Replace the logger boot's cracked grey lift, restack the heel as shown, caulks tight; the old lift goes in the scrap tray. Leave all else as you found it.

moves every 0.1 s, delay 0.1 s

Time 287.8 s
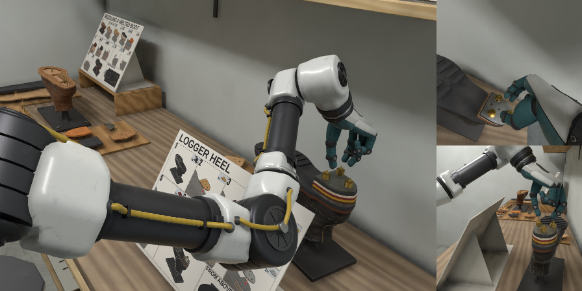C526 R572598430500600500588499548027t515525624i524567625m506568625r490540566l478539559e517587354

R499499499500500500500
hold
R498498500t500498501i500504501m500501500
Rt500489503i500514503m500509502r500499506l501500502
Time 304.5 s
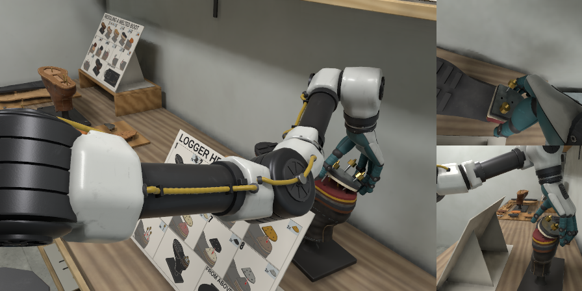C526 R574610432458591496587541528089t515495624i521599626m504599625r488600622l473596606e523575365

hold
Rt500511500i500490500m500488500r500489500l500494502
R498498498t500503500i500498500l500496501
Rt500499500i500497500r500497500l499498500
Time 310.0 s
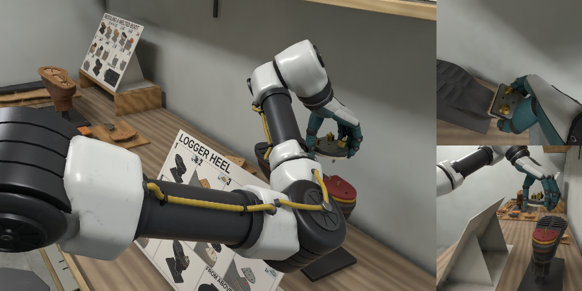C526 R562593433500600501592500540059t514509624i522584625m504581626r487584622l472577609e530580349

R462489511499499500500
R459489513499499500500
R457489513
R455489514500499500500
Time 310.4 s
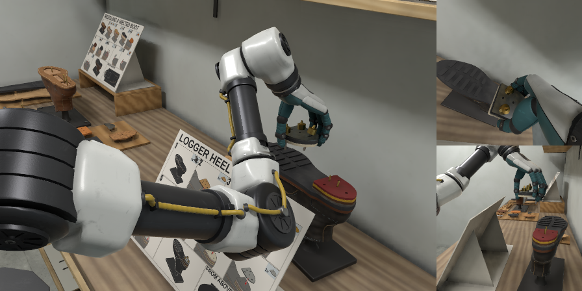C526 R546589438500600500591500541059t514509624i522584625m504581626r487584622l472577609e518588362

R454489515
R458490516500498500500
R473494510
R490496503
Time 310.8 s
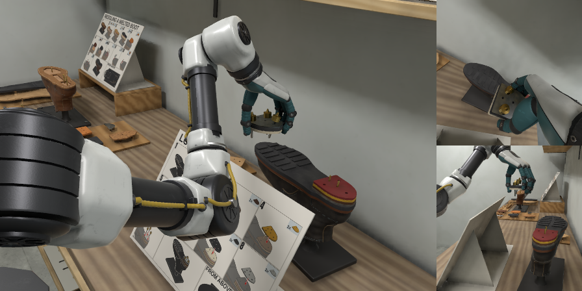C526 R529586445500600500590500543059t514509624i522584625m504581626r487584622l472577609e500592375

hold
R501497498
hold
hold
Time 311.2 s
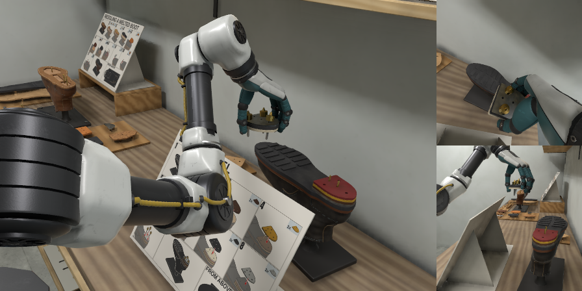C526 R529586445500600500590500543059t514509624i522584625m504581626r487584622l472577609e497592377

hold
hold
R498497499
hold
hold
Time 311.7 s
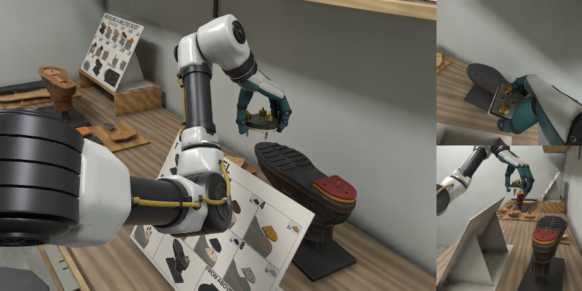C526 R528586445500600500590500543059t514509624i522584625m504581626r487584622l472577609e497592377

hold
R494497501
R488497504
R478497508
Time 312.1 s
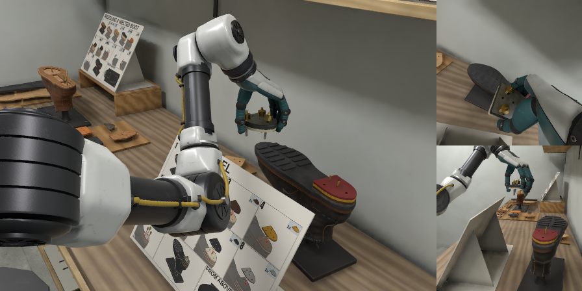C526 R527586446500600500590500543059t514509624i522584625m504581626r487584622l472577609e496592377

R470498510
R464498511500499499500
R462497511
R462498511
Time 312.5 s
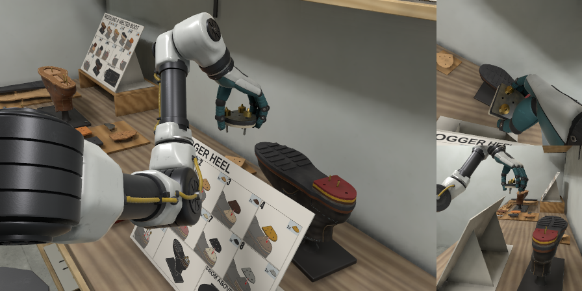C526 R515586450500600500590500544059t514509624i522584625m504581626r487584622l472577609e485593382

R463498511501499500500
R462498511
R461497512500499500500
R459497512500499500500
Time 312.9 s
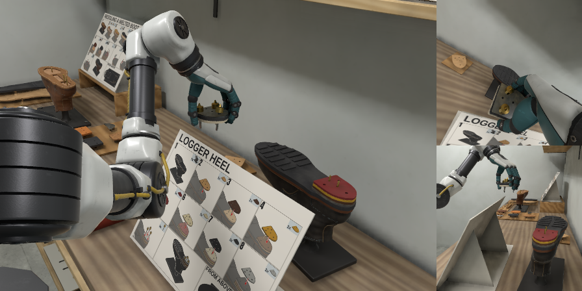C526 R500586455500600501589499545059t514509624i522584625m504581626r487584622l472577609e471593386

R458497512
R457499513
R456502513500499500500
R456502512
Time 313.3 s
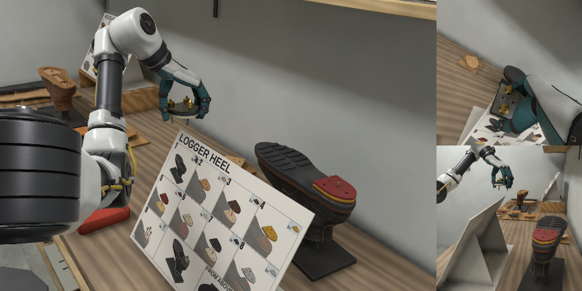C526 R483587461501600500589499545059t514509624i522584625m504581626r487584622l472577609e456590389

R455503511
R457506509501499500500
R459512507
R462519504
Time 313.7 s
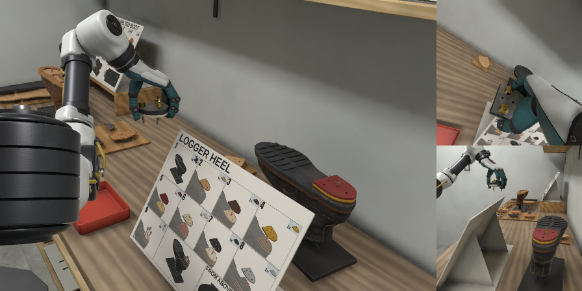C526 R465590466501600501588499547059t514509624i522584625m504580626r487584622l472577609e443587388

R463524503
R467527502
R473529501500500501500
R481533501
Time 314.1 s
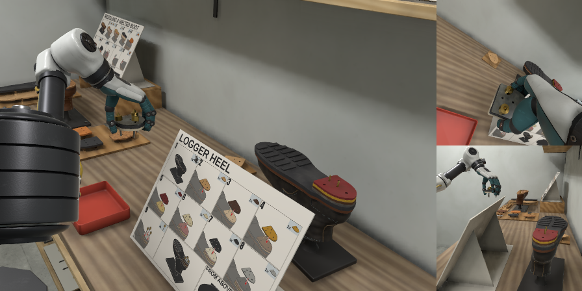C526 R451600467501600501588499547059t514509624i522584625m504580626r487584622l472577609e434588385

R488535501
R494536500
R497537500
R499537499
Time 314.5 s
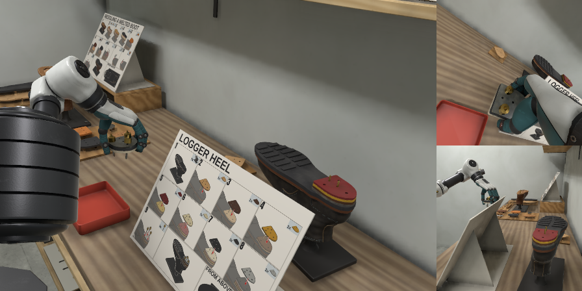C526 R447616468500600500588500547058t514509624i522584625m504580626r487584622l472577609e432592381

R498536498
R498535498
R497532500
R498523500
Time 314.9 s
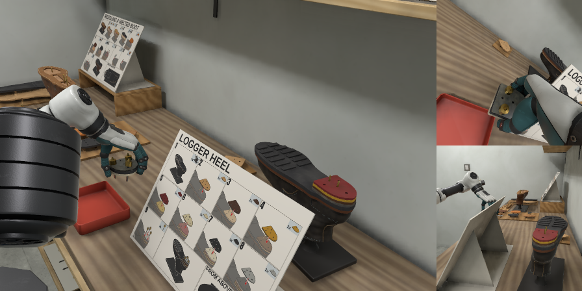C526 R447632468500600500588500547058t514509624i522584625m504580626r487584622l472577609e433597378

R499514499
R500504499
R499500498
hold
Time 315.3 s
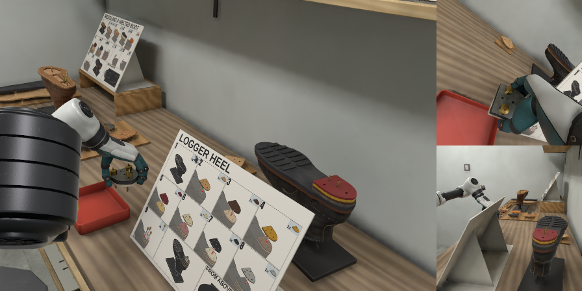C526 R446638468500600500588500547058t514509624i522584625m504580626r487584622l472577609e434598377

hold
hold
hold
R500497499
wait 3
R499500498
R499504496
